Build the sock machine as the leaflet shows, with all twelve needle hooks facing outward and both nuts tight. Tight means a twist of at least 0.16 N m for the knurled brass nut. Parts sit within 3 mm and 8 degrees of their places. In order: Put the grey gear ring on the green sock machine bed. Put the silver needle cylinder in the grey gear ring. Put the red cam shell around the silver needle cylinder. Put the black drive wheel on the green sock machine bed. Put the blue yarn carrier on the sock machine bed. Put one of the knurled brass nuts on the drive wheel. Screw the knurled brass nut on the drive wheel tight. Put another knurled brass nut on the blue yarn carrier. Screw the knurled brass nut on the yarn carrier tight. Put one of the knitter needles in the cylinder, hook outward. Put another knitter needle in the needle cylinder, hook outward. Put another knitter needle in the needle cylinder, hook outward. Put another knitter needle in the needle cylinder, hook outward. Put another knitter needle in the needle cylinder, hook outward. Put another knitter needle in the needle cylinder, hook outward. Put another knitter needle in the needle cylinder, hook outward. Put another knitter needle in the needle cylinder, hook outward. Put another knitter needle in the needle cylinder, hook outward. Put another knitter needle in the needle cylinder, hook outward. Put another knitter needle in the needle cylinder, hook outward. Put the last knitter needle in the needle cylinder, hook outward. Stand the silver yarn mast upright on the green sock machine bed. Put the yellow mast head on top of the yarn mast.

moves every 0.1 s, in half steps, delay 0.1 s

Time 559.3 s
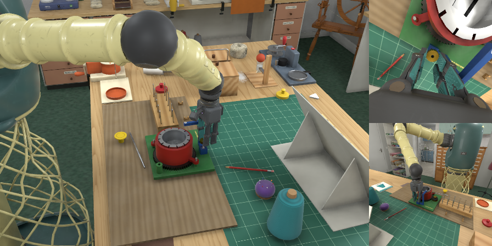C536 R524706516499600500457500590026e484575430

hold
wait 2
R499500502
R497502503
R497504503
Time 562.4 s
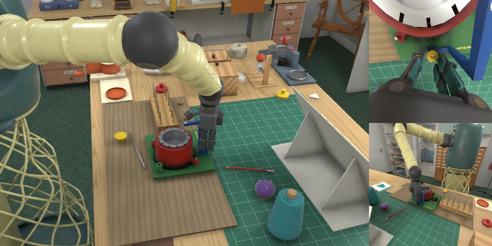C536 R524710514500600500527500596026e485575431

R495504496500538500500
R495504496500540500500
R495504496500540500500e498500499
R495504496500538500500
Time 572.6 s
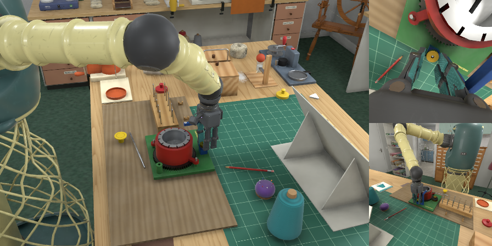C536 R523710516500600500458500591029e485577431

hold
R499498502500502500500
R500498500500512500495
R498498499500522500500
R500498497500534500500
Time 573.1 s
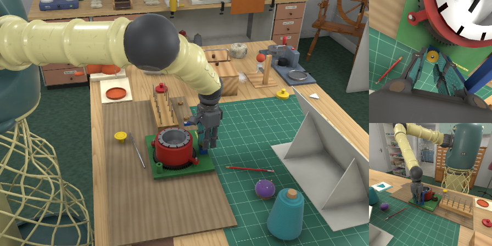C536 R523710516500600500464500593026e485576431

R501498496500544500500e498500496
R500498494500548500500
R498498496500546500500
R498498496500546500500e500498497
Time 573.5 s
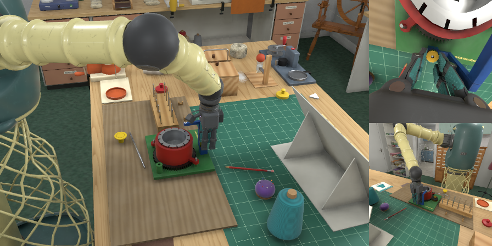C536 R524710515500600500491500600026e485576431

R498498496500548500500
R498498496500548500500
R497498495500546500500e497498497
R497500495500546500500
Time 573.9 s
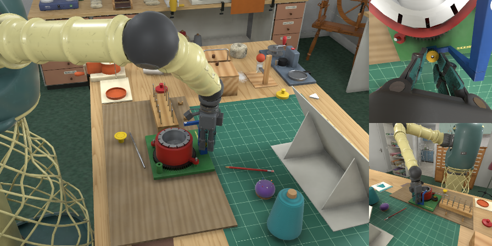C536 R523710514500600500530500595026e484575430

R497500495500548500500
R495498496500548500500e498496499
R495498496500546500500
R495500496500546500500e498498499
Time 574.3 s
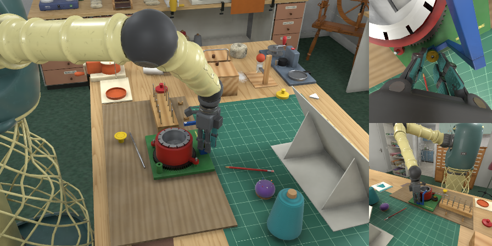C536 R523710513500600500562500579026e484574430

R494500498500546500500
R494500498500546500500e498498499
R494500498499548502500
R491500498499548502500e500498500
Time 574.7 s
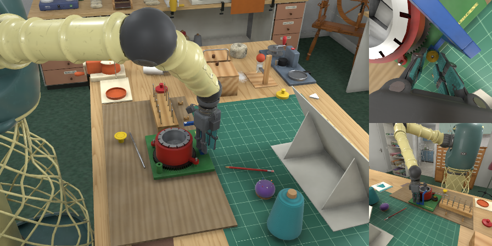C536 R522710512500600500582500557026e484573430

R493500499500546500500
R493500499500546500500
R492500501499546502500e500498503
R493500502499536502500
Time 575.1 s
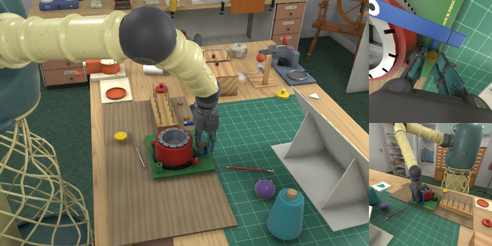C536 R521710512500600501597500524026e484572430

R494500500500524500500
R496500502500512500500
hold
hold
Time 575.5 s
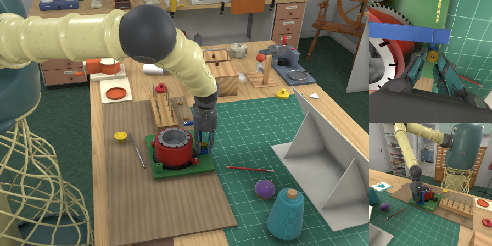C536 R520710512500600500600500504026e483571430

hold
R497498500500500500515
R497498500500500500506
hold
R499496502
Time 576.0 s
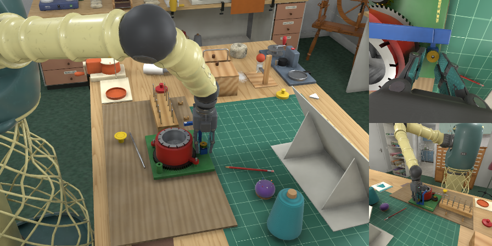C536 R520710512500600500600500503032e483571430

R500498503500496500500
R502500501500482500500
R504500501500464500500e501508496
R506498502500446500500
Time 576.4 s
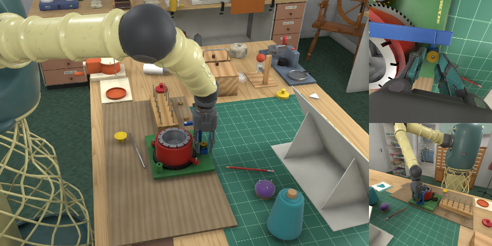C536 R520710512500600500600500509032e483571430

R507498504500432500500e501508498
R507500504500426500500
R506500505500426500500e501510498
R506500508500426500500
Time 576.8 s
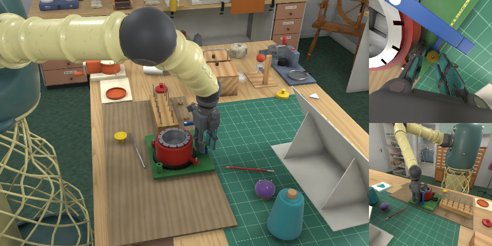C536 R522710512500600500581500559032e484573430

R506500508500426500500e503510503
R505498510500426500500
R503498508500426500500e502508501
R502498510500426500500
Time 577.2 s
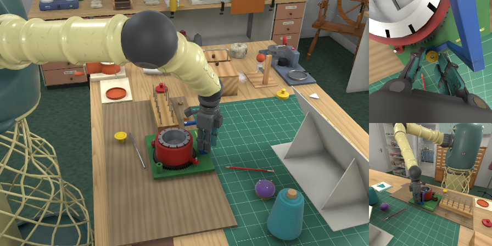C536 R523710514499600500537500593032e484575430

R501500511500426500500e503508503
R501500511500426500500
R498500509500430500500e502506501
R498500509501444498500
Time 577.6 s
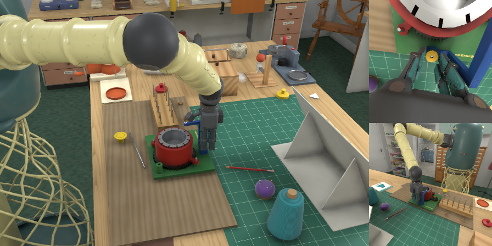C536 R523710516499600500483500598032e485576431

R498500506501460498500
R497498503500480500500
R499498502500494500489
hold
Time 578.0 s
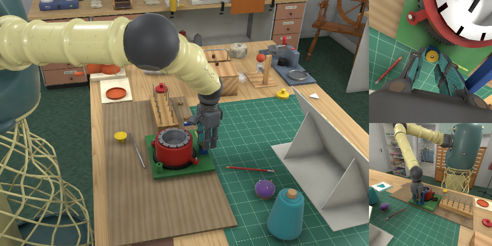C536 R523710517500600500459500591032e485576431

hold
hold
R499500502500502500500
R499500502500510500500
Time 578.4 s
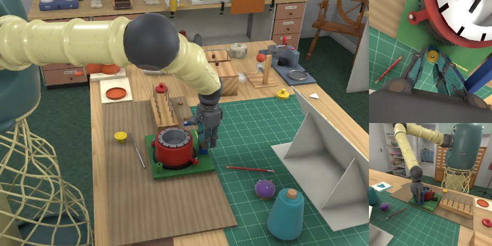C536 R523710517500600500459500591025e485576431

R500500500500522500500e500502497
R500500497500536500500
R500500497500544500500
R498500496500546500500e500500497
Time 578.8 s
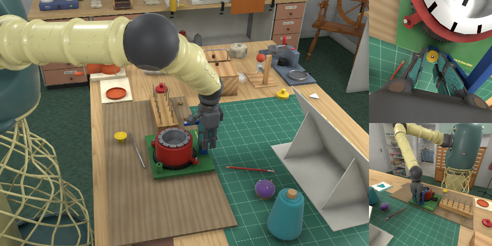C536 R524710516500600500478500597025e485576431

R498500496500548500500
R498500496500548500500
R498500496500548500500e498498499
R498500496500548500500
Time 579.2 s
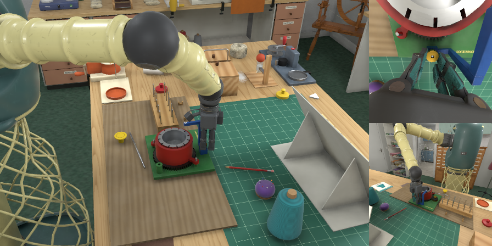C536 R524710515500600500512500599025e485575431

R495500496500548500500
R495500496500548500500e497498497
R495500496500546500500
R495500496500546500500
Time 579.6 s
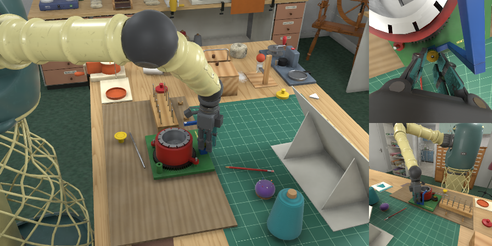C536 R523710513500600500550500586025e484574430

R495500496499548502500e500498497
R494500498499548502500
R494500498500546500500
R494500498500546500500e498496499
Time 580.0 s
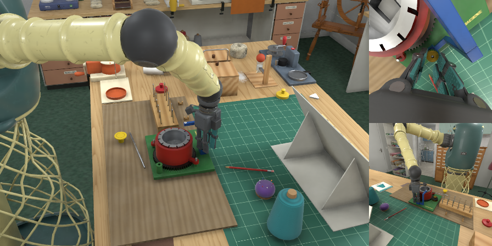C536 R522710513500600500577500563025e484573430

R493500499500546500500
R493500499500548500500
R493500499500548500500e498498499
R493500499500546500500
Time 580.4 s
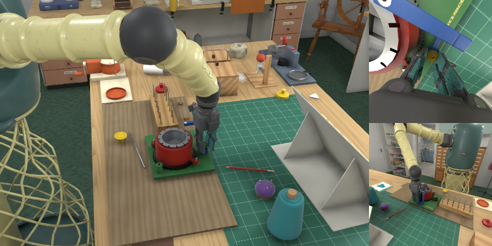C536 R521710512500600500595500532025e484572430

R493500499500544500500
R494500500499536502500
R494500500499524502500e501502498
R496500502500512500500
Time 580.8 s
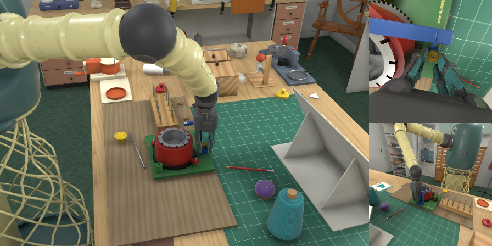C536 R520710512500600500600500508025e484571431

hold
hold
R499498502500500500500
R497498500500500500515
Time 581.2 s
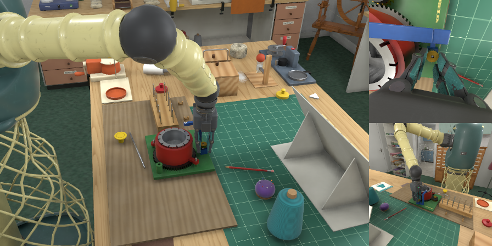C536 R520710512500600500600500504025e484572430

R497498500500500500507
hold
hold
R500500503500496500500
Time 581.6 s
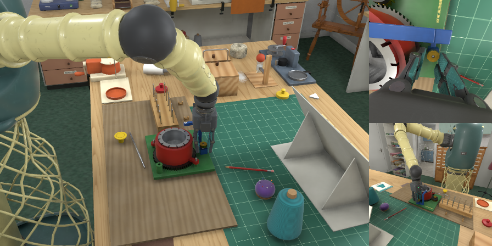C536 R520710512500600500600500504032e483572430

R503500503500482500500
R504500501500466500500
R506498502500448500500e500508497
R507498504500432500500
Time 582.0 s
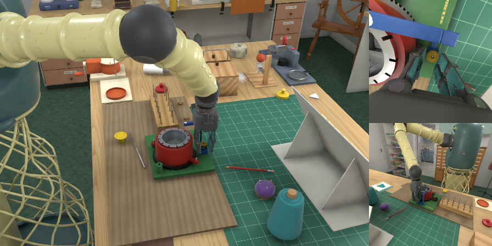C536 R521710512500600500598500522032e484572430

R507500504500426500500e501510498
R506500505500426500500
R506500505500426500500e503510500
R508498509500426500500
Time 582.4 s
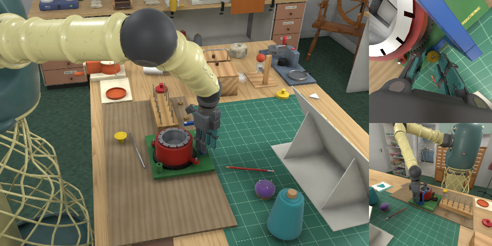C536 R522710513500600500572500570032e484573430

R505500510500426500500e503508503
R502500510500426500500
R501500508500426500500e502508501
R501498511500426500500
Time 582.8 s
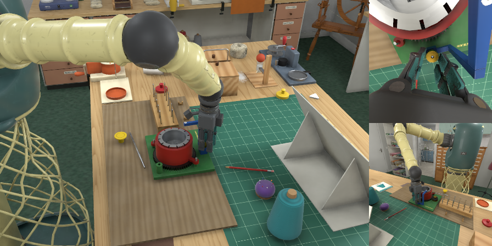C536 R523710514500600500524500597032e485575430

R499500510500426500500e502508501
R499498510500428500500
R498500509500442500500
R499498507500460500500e501504498
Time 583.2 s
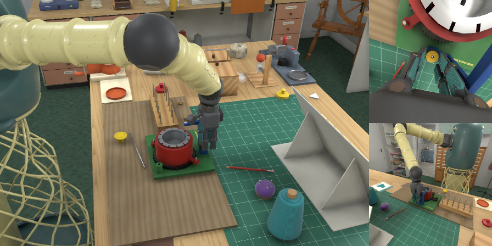C536 R523710516499600500471500596032e485576431

R497498503500480500500
R499498502500494500489
hold
hold
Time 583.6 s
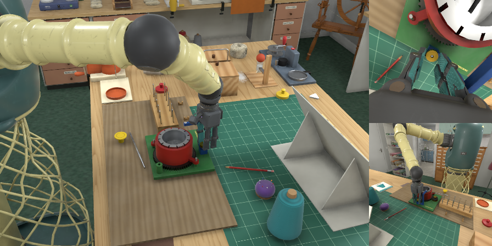C536 R523710517499600500458500591028e485577431

R499500502
R499500502500502500500
R500500500500512500500
R498500499500524500500
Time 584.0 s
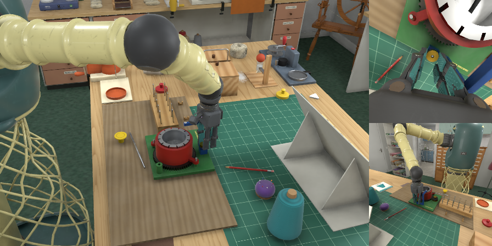C536 R523710517499600499460500592026e485577431

R500500497500534500500
R500500497500542500500e498500496
R498500496500548500500
R498500496500548500500
